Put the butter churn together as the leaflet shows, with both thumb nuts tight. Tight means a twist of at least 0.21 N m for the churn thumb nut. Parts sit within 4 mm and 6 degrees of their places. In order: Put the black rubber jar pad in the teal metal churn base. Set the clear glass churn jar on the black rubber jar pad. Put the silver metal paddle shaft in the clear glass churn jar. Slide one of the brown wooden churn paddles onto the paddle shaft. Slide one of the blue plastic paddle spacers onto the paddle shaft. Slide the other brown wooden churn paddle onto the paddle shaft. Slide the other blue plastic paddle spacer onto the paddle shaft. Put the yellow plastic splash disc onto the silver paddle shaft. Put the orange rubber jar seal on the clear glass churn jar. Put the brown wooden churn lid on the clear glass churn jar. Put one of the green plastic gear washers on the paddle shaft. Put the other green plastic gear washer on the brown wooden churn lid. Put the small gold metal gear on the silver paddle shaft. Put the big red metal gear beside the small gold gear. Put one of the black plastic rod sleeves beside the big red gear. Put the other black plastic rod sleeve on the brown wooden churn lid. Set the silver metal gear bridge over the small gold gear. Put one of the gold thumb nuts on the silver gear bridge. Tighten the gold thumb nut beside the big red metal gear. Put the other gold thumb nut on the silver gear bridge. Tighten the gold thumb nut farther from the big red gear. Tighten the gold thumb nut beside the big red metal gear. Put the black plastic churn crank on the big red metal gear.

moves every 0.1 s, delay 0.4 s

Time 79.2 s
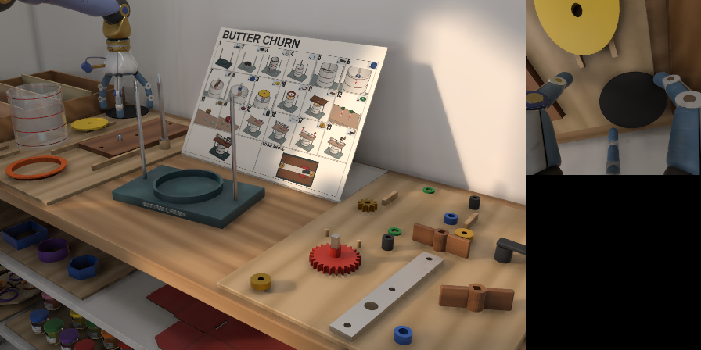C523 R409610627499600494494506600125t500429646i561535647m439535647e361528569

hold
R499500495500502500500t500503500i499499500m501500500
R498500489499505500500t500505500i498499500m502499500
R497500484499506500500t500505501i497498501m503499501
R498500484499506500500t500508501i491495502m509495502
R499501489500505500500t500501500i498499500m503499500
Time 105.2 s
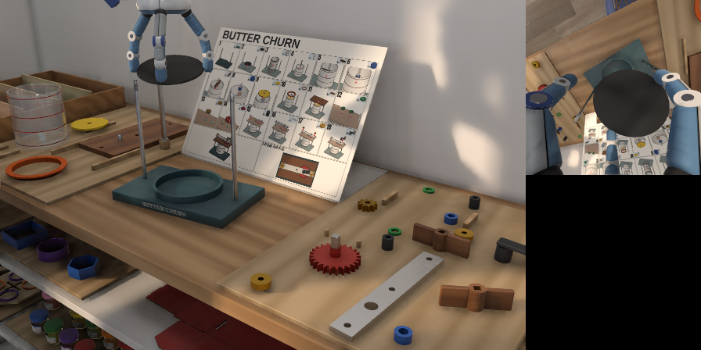C523 R461555496498600492501508600123t500435648i564533647m436533647e387472477

R500533500
R500533500
R500533500
R500533500
R500531500
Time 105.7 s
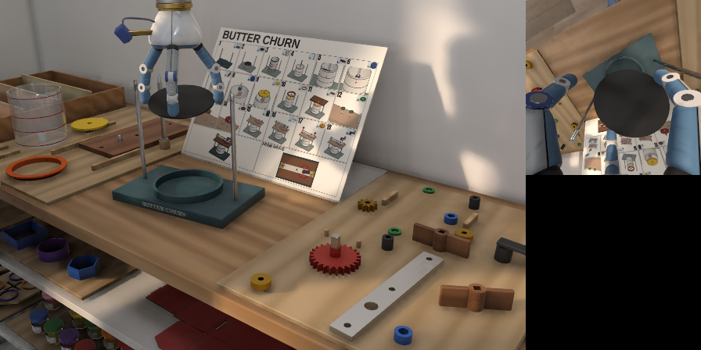C523 R465570493498600492501508600123t500435648i564533647m436533647e393476478

R500527500
R500522500
R500518500
R500513500
R500509500
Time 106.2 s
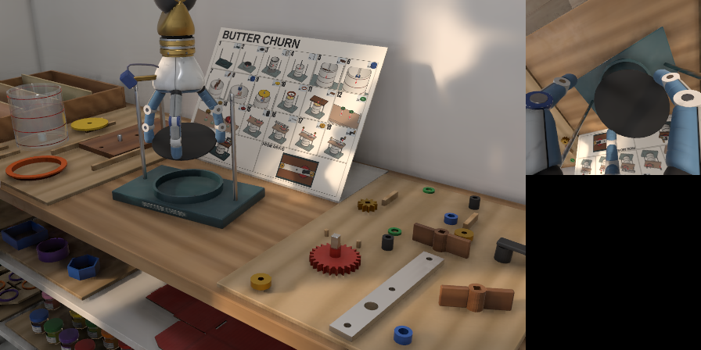C523 R465588493498600492501508600123t500435648i564533647m436533647e400481480

R500504500
hold
hold
hold
hold
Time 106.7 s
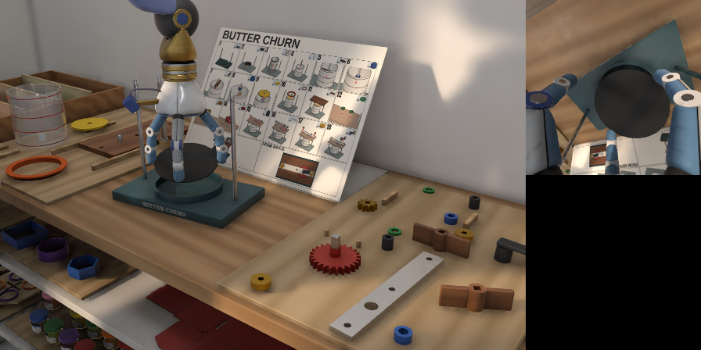C523 R465598493499600492501508600123t500435648i564533647m436533647e404484481

hold
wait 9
R500504500
R500507500
R500509500
R499508501
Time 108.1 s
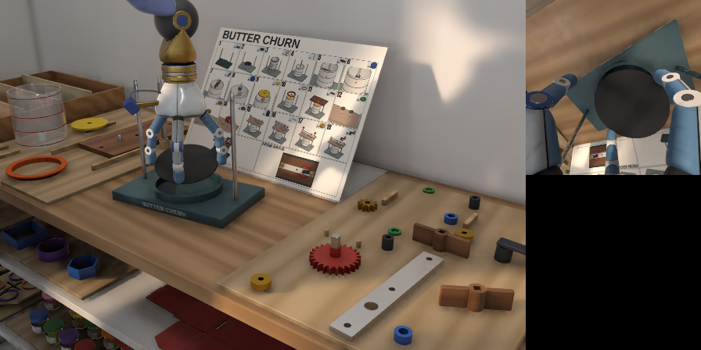C523 R465598493499600492501508600123t500435648i564533647m436533647e404484481

R499508501
R500509500
R501509500
R501507500
R500503500
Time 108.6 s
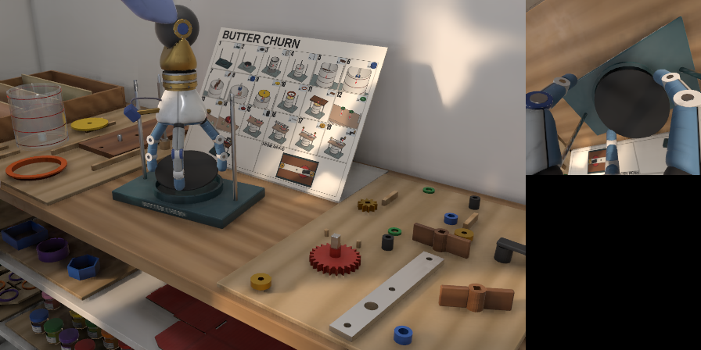C523 R465602494499600492501508600123t500435648i564533647m436533647e406486482

hold
hold
R500500500
hold
hold
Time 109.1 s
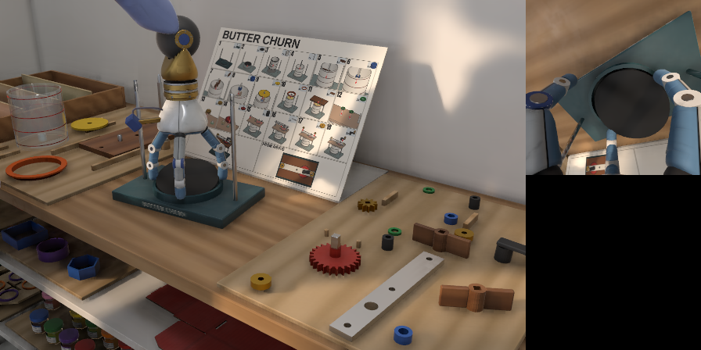C523 R465606494499600492501508600123t500435648i564533647m436533647e408488482

Rm510498502
Rt500496500i495501501m505501501
Rt500490499i501504500m499504500
Rt500488499i504506500m497506500
Ri504505499m497506499
Ri503504499m497504499
Ri500501500m499501500
hold
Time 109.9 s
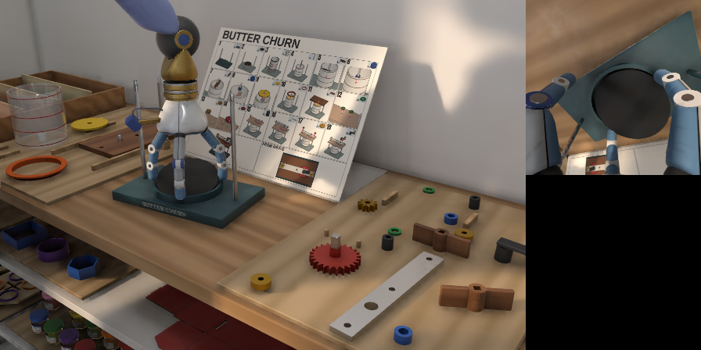C523 R465606494499600492501508600127t500431648i564534647m435534647e408488482

hold
hold
R500495501t500501500i499499500m501499500
R499491503t500506501i494496502m506496502
R499493508t500502500i499499500m501499500
R499497513t500507500i495497500m505497500
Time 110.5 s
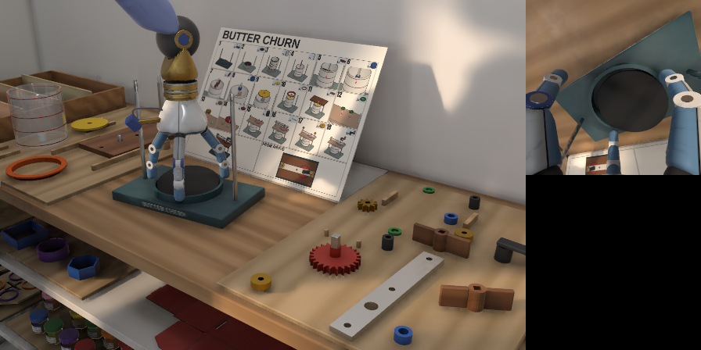C523 R465606494499600492501508600140t500422647i568539647m432540647e408488482

R500500516t500509499i492496499m508496499
R499500516500499500500t500509499i492495499m508495499
R499499516t500507499i492495499m508495499
R499500516t500506500i491495500m509495500
R499500516t500505500i490494500m510494500
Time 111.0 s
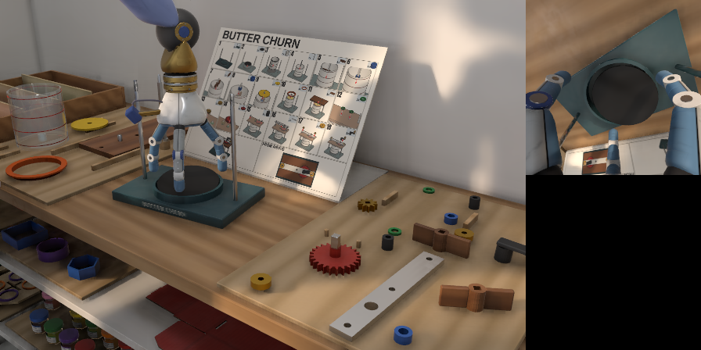C523 R465603498499600492501508600129t500428647i563536647m437537647e407487484

R500500516t500506500i490494500m510494500
R500500516500499500500t500507500i490494500m510494500
R500500515t500508500i490494498m510494498
R499501511t500508500i490494495m510494495
R499503507t500508500i490494491m510494491
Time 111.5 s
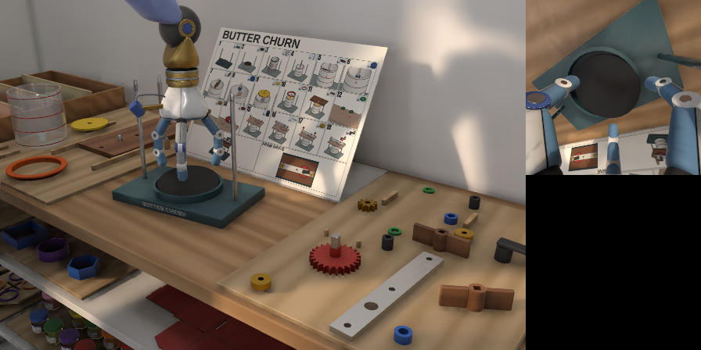C523 R464603506499600491500509600102t500439646i550529647m449529647e407488488

R500505503t500508500i494497494m506497494
R500506501t500511495i496498494m504498494
R500504499t500512491i498499497m502499497
R500501497t500511494i495497497m506497497
R500500495t500512499i486492493m515491493
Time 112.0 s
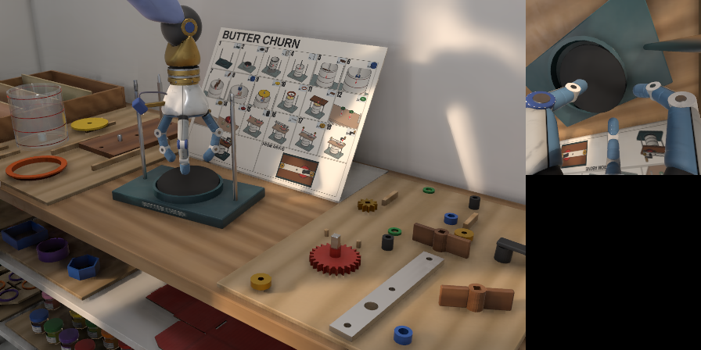C523 R464604513499600491500509600067t500451646i533519640m467519640e408490491

R500500494t500500499i501500500m499500500
R501500495t500501498i500500499m499500500
R501500495t500495497i508504503m492505503
R500500495t500498497
R500499496t500499498
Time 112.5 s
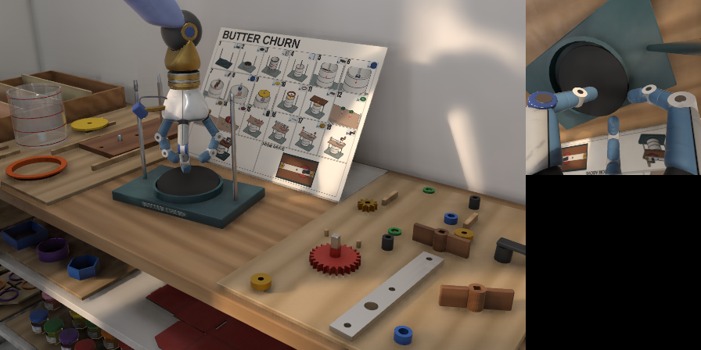C523 R464606511499600491500509600041t500468640i523514634m477513634e408491491

R500499497
R500500499
hold
hold
R500500504
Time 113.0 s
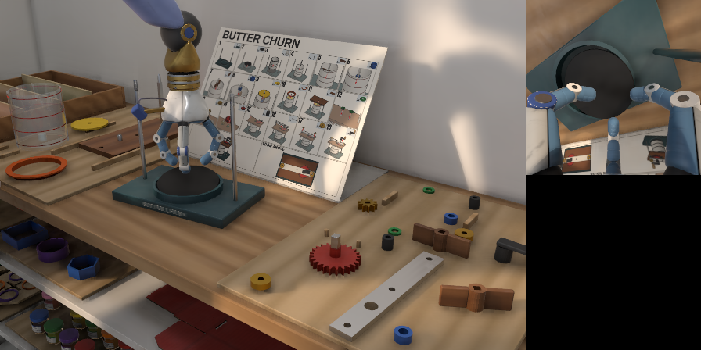C523 R464606509499600492500508600053t500465636i530517636m470517636e408490490

R500500508
R500500509
R499501508
R499502505
R500504502
R500505500
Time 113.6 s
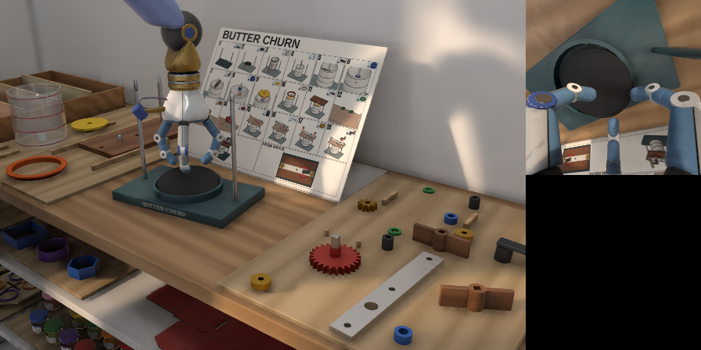C523 R464606510499600491500509600053t500465636i530517636m470517636e408491491

R500505499
R500503498
R500501496
R500500495
R500500495
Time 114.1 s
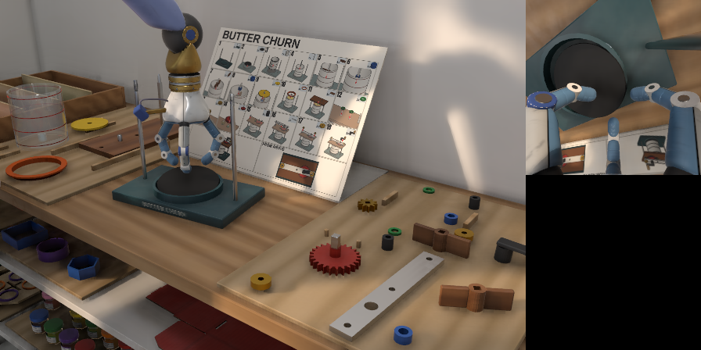C523 R464607513499600491500509600053t500465636i530517636m470517636e409492492

R500500495
R500500495
R500500496
R500500496
hold
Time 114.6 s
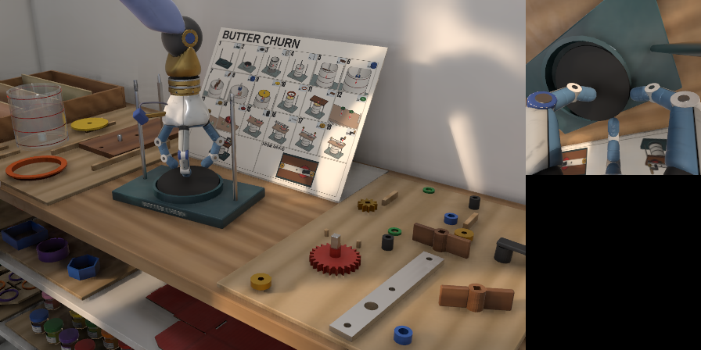C523 R464608511499600492500508600053t500465636i530517636m470518636e409492491

hold
hold
R502497502
R503493504m501499499
R501489503m500499500
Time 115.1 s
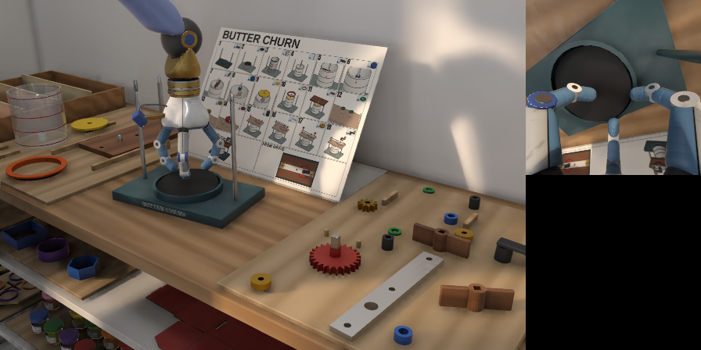C523 R464608509499600491500509600054t500465636i530517636m469518636e409491490

R499485500
R499485499
R499489499
R500494499
hold
hold
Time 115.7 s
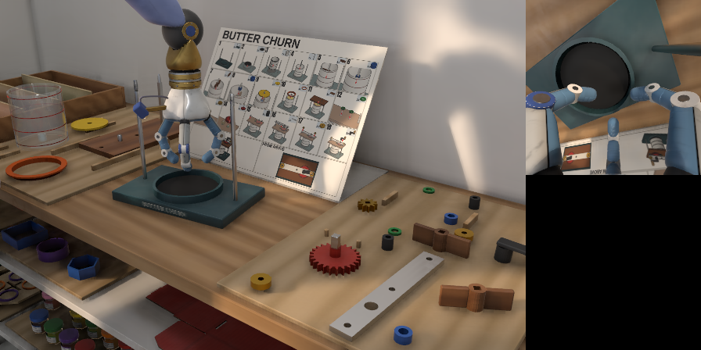C523 R465605510499600491500509600053t500466636i530517636m470517636e408490490

hold
R500494500t500498501i501501501m499501501
R500487499t500497503i502502503m498502503
R500480498t500496504i503502504m497502504
R500475498t500498502m499501502
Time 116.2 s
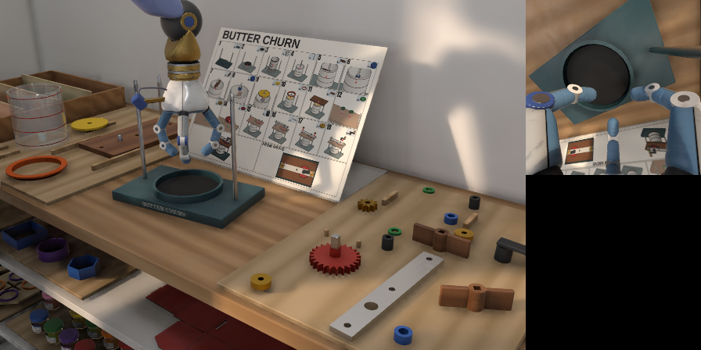C523 R465601509499600491500508600053t500465636i530517636m469517636e407488489

R500467498t500495506i504502506m496502506
R501460498t500500501i501500501m499500501
R501457497500500500500t500495506i505503506m495503506
R500457497t500501500i500500501m500500501
R499457498t500493504i505503504m495503504
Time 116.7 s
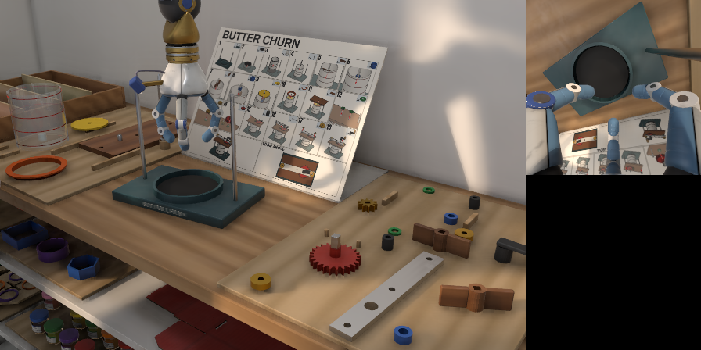C523 R465591509499600492500508600061t500462640i533519640m467519640e403485487

R496460500t500499501i500500501m500500501
R491467504500499500500t500493503i505503502m495503502
R486474508500498500500t500499501i501501501m499501501
R479482514501496501500t500494501i506503501m494503501
R473490519501494501500t500498500i502501500m498501500
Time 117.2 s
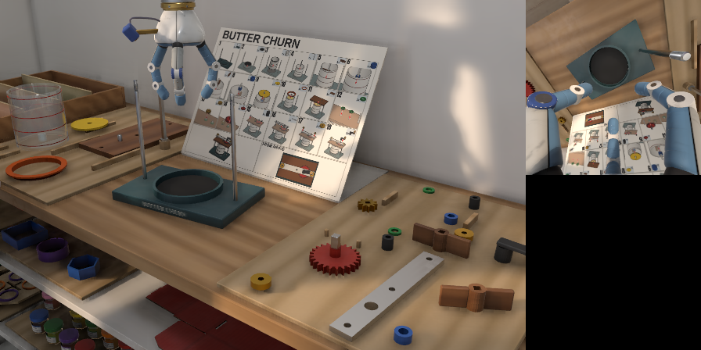C523 R465568508500600492500508600072t500456645i538522645m462522645e395478484

R468496523501494501500t500492500i506504500m494504500
R465498525501494501500t500498500i502501500m498501500
R464499525501493501500t500493500i506504500m494504500
R464499525501493501500t500498500i502501500m498501500
R464500526501494501500t500492500i507504500m493504500
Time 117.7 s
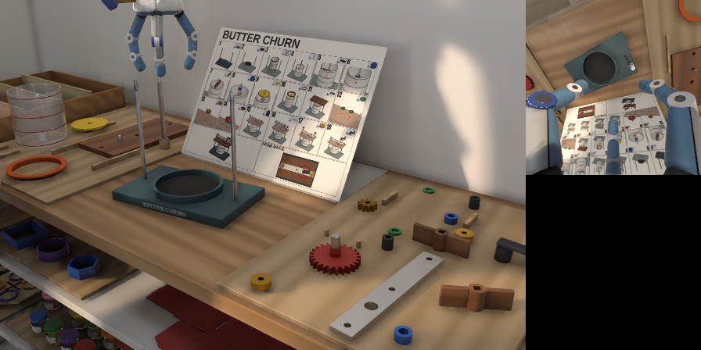C523 R454557515500600493492507599082t500451647i543524647m457524647e386472483

R464500526501494501500t500498500i503501500m497501500
R464499525501493501500t500493500i507504500m493504500
R464498525501493501500t500498500i502501500m498501500
R463499525501494501500t500493500i506504500m494504500
R463499525501494501500t500499500i501501500m499501500
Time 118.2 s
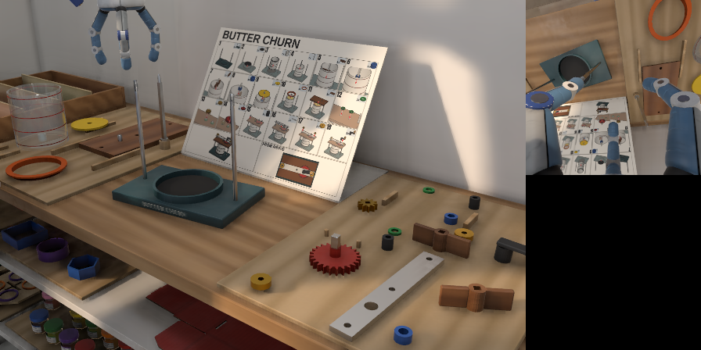C523 R435557529500600495481505598098t500443647i549528647m451528647e376469483

R464499525502493501500t500494500i506504500m494504500
R464500525502493501500t500499499i501501499m499501499
R464500525501494501500t500493499i506503499m494503499
R464499526501494501500t500498500i502501500m498501500
R464499526502493501500t500493500i506503500m494503500
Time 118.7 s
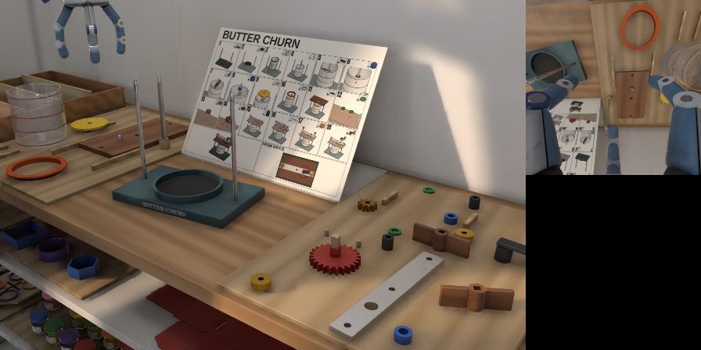C523 R415556544500600496468504595110t500437647i555532647m445532647e369467485

R464501525502493501500t500499500i501500500m499500500
R465504524501494501500t500495500i504502500m496502500
R467508524501494500500t500499500i501501500m499501500
R470514522501496500500t500493500i506504500m494504500
R473519520501498501500t500491500i509505500m491505500
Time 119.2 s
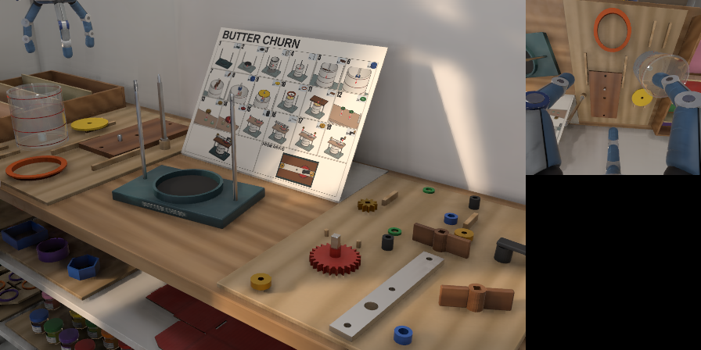C523 R398556557500600498458501591122t500431647i560534647m440534647e366467488

R476524518t500491500
R479527515
R483525512
R488520510
R491514507
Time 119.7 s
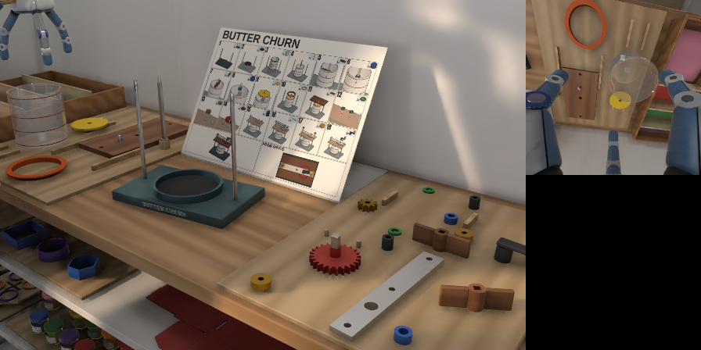C523 R381562570499600499450500587138t500423647i567539647m433539647e367470496

R494510505
hold
hold
hold
R500500500
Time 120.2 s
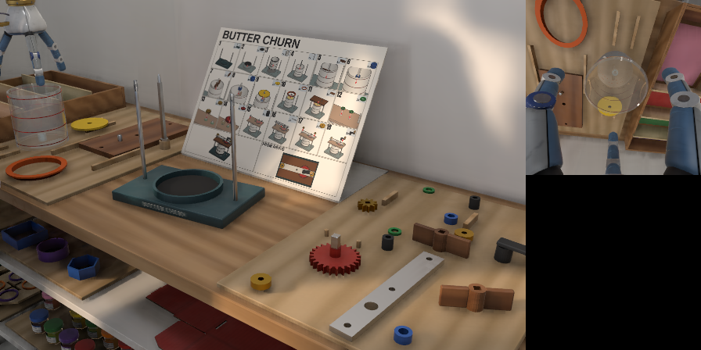C523 R372575577499600500450500587142t500418647i572541647m429541647e369474505

R500501500t500501500i499500500m501500500
R499506500t500505501i494497502m506497502
R499511499t500503500i498499500m502499500
R499516499t500505501i494497502m506497502
R500520499t500512503i484491504m516491504
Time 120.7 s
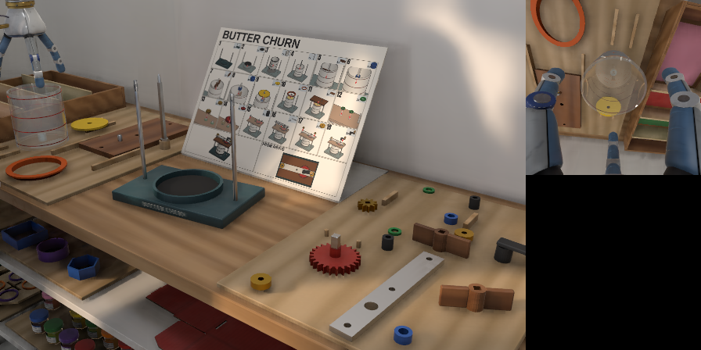C523 R371576577499600500450499587142t500418647i572541647m429541647e369475506

R499522500t500501500i499500499m501500499
R499521500t500506502i492495502m508495502
R499516499t500495498i508504497m493504497
R500511499t500503500i497498500m503498500
R500506499t500512501i485491501m515491501
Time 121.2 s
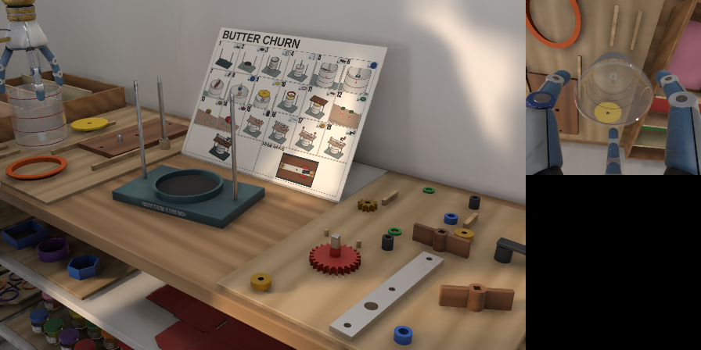C523 R371584577499600500450500587125t500428649i560535650m440535650e370477509

Rt500497499i504502498m496502498
Rt500494498i508505497
Rt500490497i512508496m489507496
Ri505504498m495503498
Ri502501499
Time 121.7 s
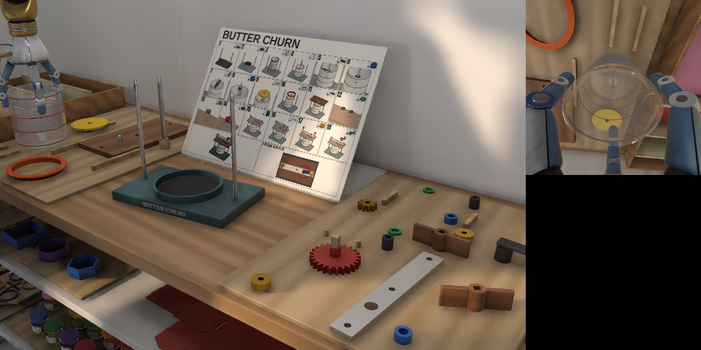C523 R371591577499600500450499587114t500433649i555531650m444533649e371479513

Rt500510500i496497500m505497500
Rt500509500
Rt500506500i495497500m505497500
R500500500i495497500m505497500
Ri495498500m505497500
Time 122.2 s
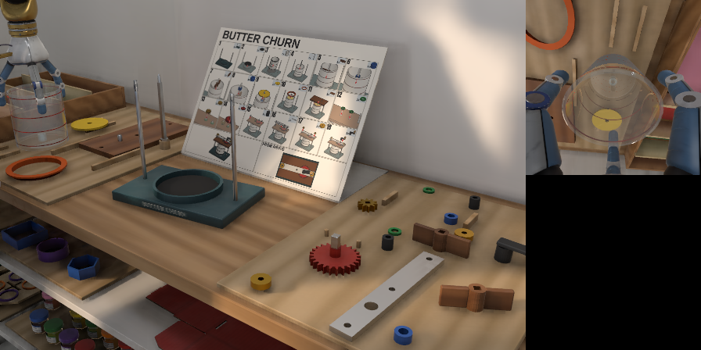C523 R371591577499600500450499587137t500424646i566538646m434538646e371479513

Rt500501500i495497500m505497500
Rt500502500i495497500m505497500
Rt500504500i495497500m501500500
Rt500504500i495497500
Rt500504500i499500500
Rt500503501i494496501m508495501
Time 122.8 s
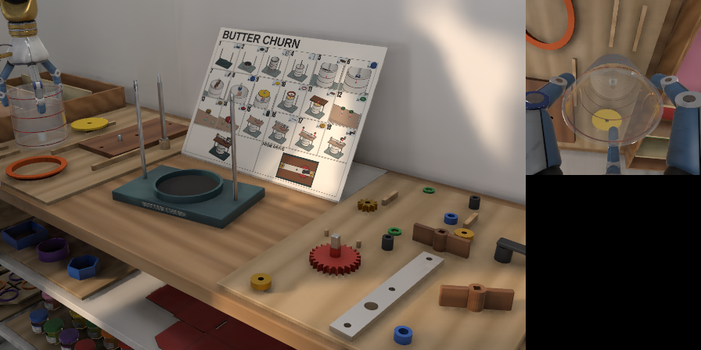C523 R371591577499600500450499587117t500432646i557533646m443533646e371479513

Rt500512501i482489500m521488501
Rt500521500i470482497m532481498
Rt500524500i467481496m534480497
hold
Ri468482496
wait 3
R500495500
R500490500
R500486500
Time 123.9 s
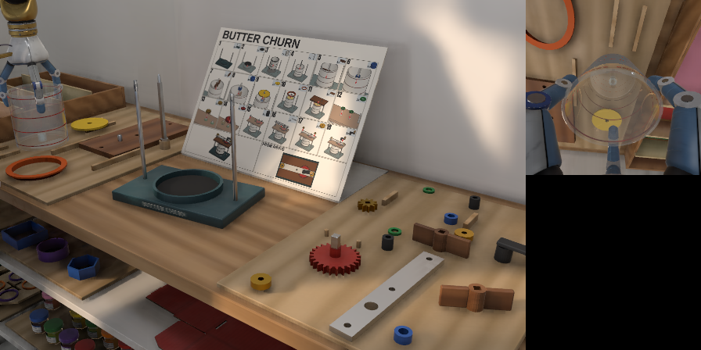C523 R371591577499600500450499587110t500436647i553530646m444532646e371479513

R500483500
R500480500
R500481500
R500485500
R500489500
R500493499
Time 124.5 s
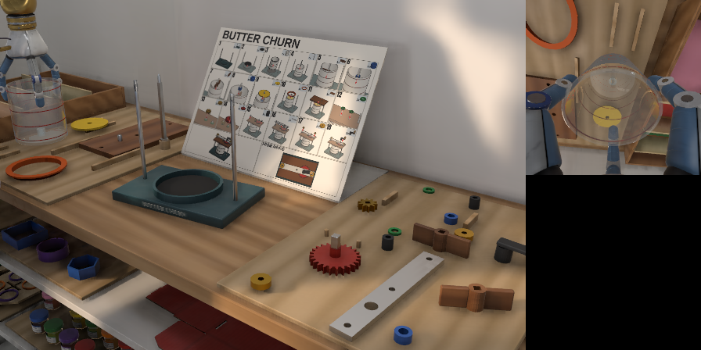C523 R371587577499600500450500587110t500436647i553530647m445532646e370477510

hold
R500497500
hold
R500498499
R502498495
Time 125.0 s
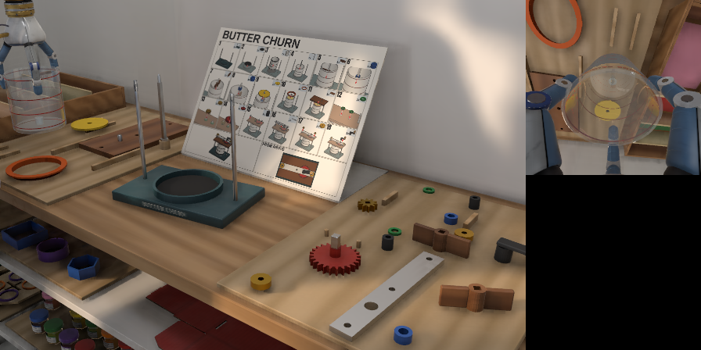C523 R371580577499600500450499587110t500436647i553530647m445532646e369476508

R505497491
R509497487
R512497483
R514497478
R516497474
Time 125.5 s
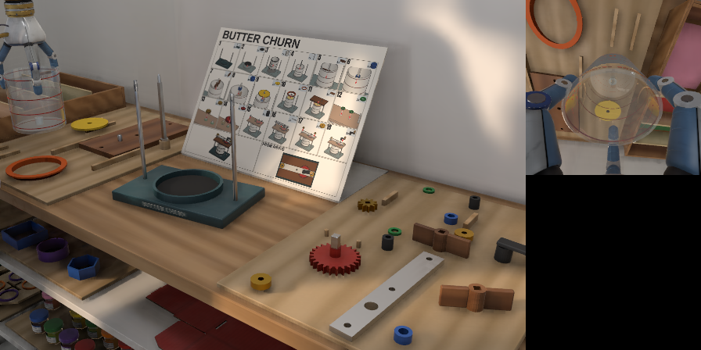C523 R371580576499600500450499587110t500436647i553530647m445532646e369475507

R518497471
R520497469
R521497467
R520497466
R520497466
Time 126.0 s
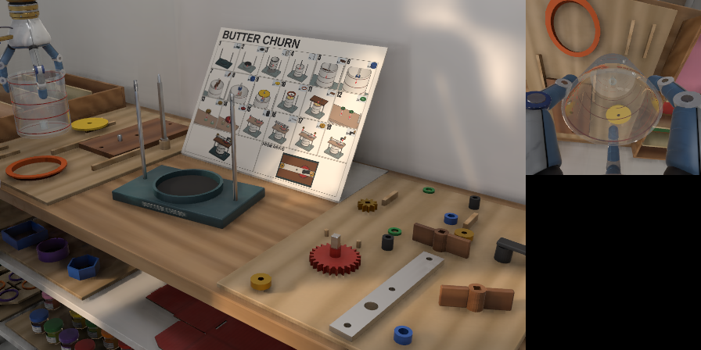C523 R377580566499600500450499587110t500436647i553530647m445532646e369472499

R520497466
R520497467
R520497467
R520497467
R521497467
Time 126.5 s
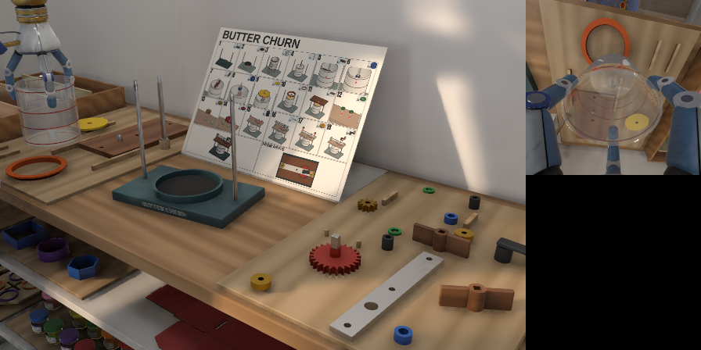C523 R387580550499600501450499587110t500436647i553530647m445532646e366467488

R521498467
R521498466
R520497467
R519497467t500524499i468484496
R520497467
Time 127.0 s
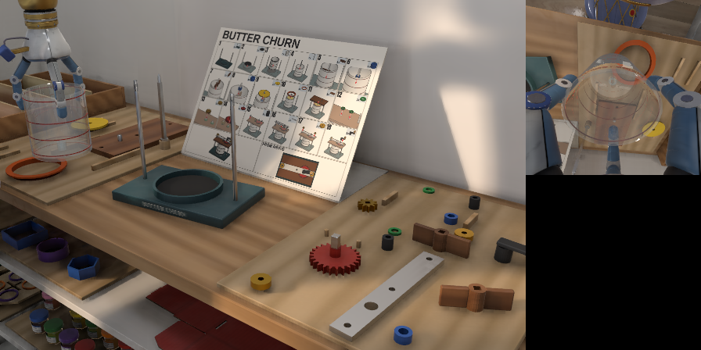C523 R399579530499600501450499586110t500436647i553530647m445532646e362465479

R521498466
R521498467
R522497468
R523496470
R525497472
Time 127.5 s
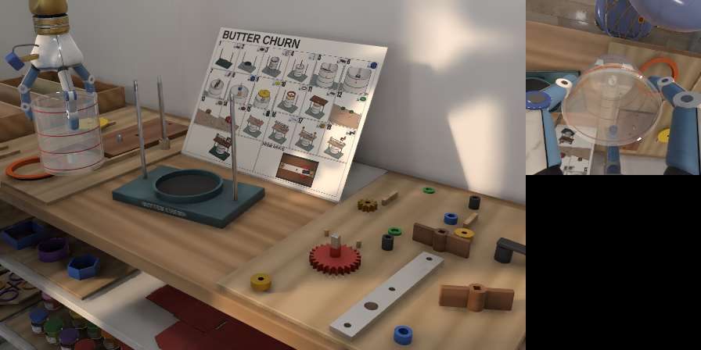C523 R410579511499600501450499587110t500436647i552531647m445532646e359464474

R527497473
R529498475i468483496m532479497
R530497478
R531497480
R532497483
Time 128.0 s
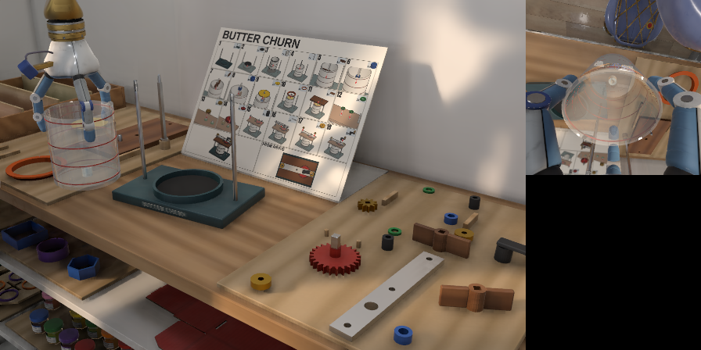C523 R422579494499600501450499586110t500436647i552531647m445532646e363464472

R533498486
R531498493e523507498
R529498499
R526498507
R524498515
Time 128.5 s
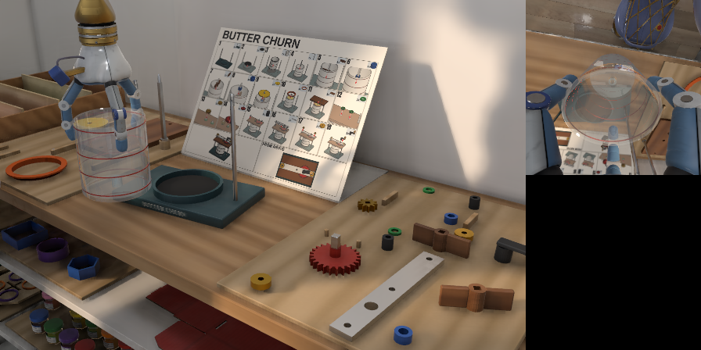C523 R438579482498600500450499587110t500436647i552531647m444532646e374467472

R521499523
R519499527
R517498528
R514498526
R511498522i470482496m533481497
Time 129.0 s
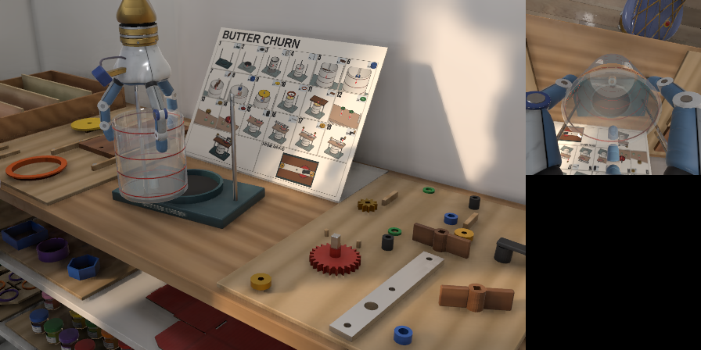C523 R454579482498600500450499587109t500436647i552531647m444532646e386471473

R509498518
R507498513
R504498509
R502498505
hold
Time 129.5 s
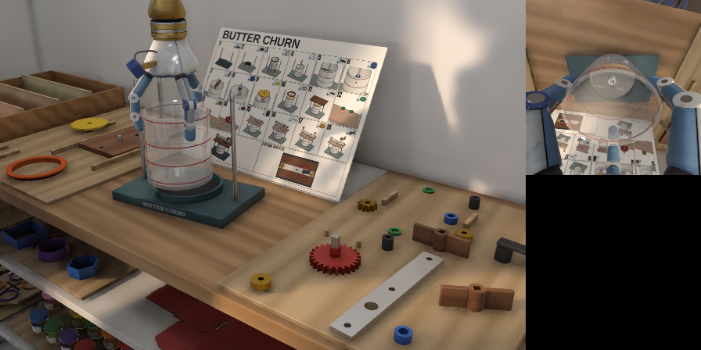C523 R462580495498600500450499587109t500436647i552531647m444532646e394476478

hold
hold
hold
hold
R499497499
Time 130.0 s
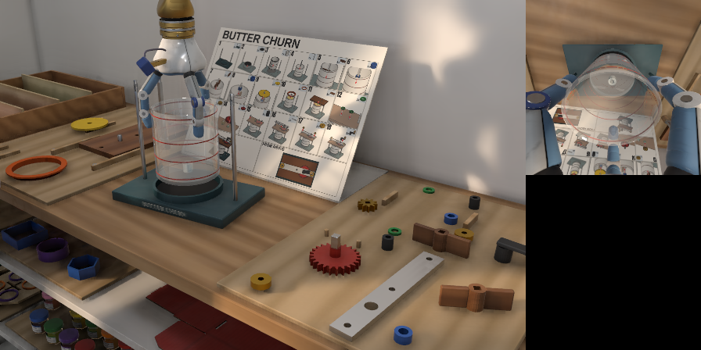C523 R465580500499600500450499587109t500436647i552530647m444532646e397478480

hold
R500497499
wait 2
R499500500
R499503501
R499505501
R499504500
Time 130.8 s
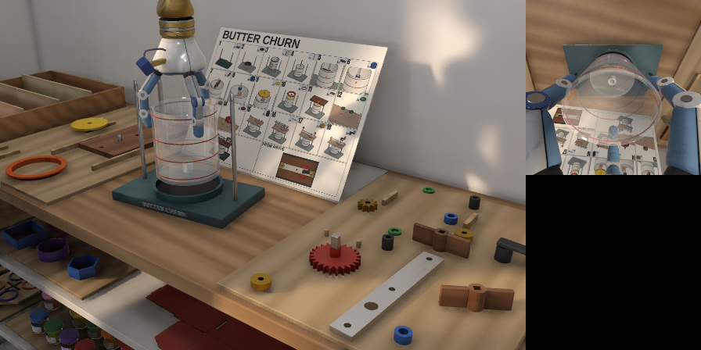C523 R465580500499600500450499587109t500436647i552530647m444532646e396478480

R499503500
R499503500
R500503500
R500503499
R500503499
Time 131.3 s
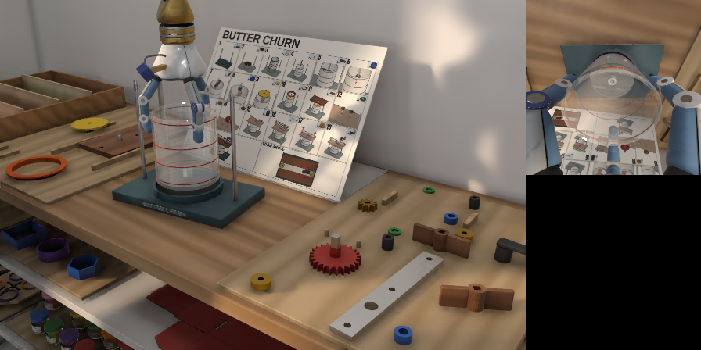C523 R465582500499600500450499587109t500436647i552530647m444532646e397478480

R499502500
R499500500
hold
hold
R500498500
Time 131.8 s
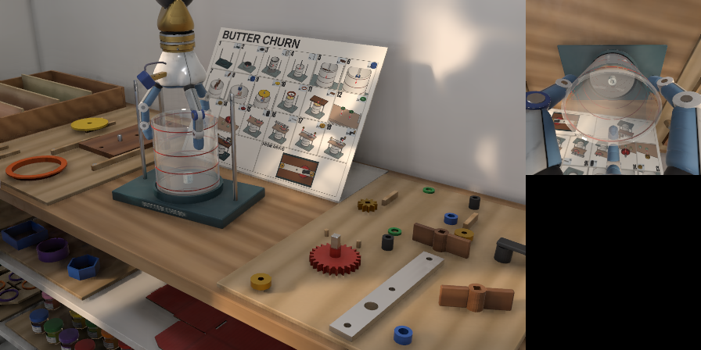C523 R465586500499600500450499587109t500436647i552530647m444532646e399479481

R500499500
R499499500
R499499500
hold
hold
